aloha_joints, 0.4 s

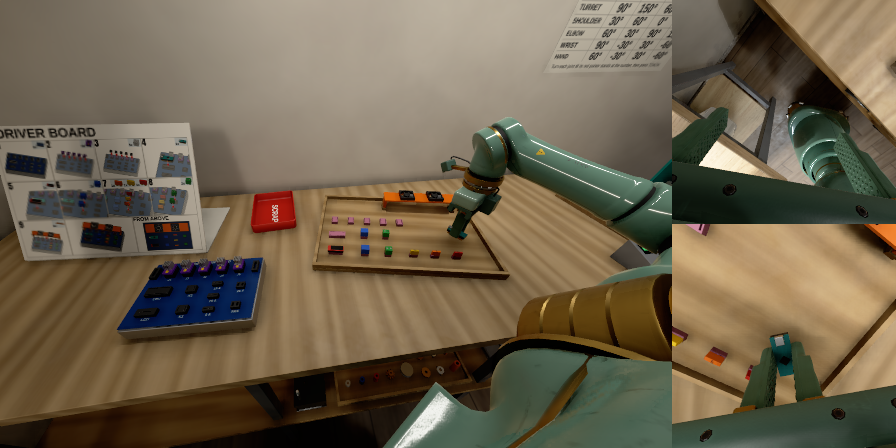R joints 129 109 -106 115 -138 125 -39, 324 -537 52, 0 0 -100, 5 -100 0, 17. L joints 146 64 -107 103 164 -136 91, 452 359 237, 0 0 -100, 0 -100 0, 110. Torso joints 230. Base. Head -38 40. Camera 182 -52 413, 61 -47 -64, -61 -79 0
[2.545, 1.122, -1.873, 1.797, 2.864, -2.379, 1.582, 1.00, 2.246, 1.894, -1.856, 2.014, -2.405, 2.190, -0.682, 0.16, 0.230, 0.000, 0.000, 0.000, -0.657, 0.696]

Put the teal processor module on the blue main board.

[2.543, 1.122, -1.873, 1.797, 2.863, -2.378, 1.582, 1.00, 2.236, 1.886, -1.834, 2.010, -2.408, 2.213, -0.693, 0.00, 0.230, 0.000, 0.000, 0.000, -0.657, 0.696]
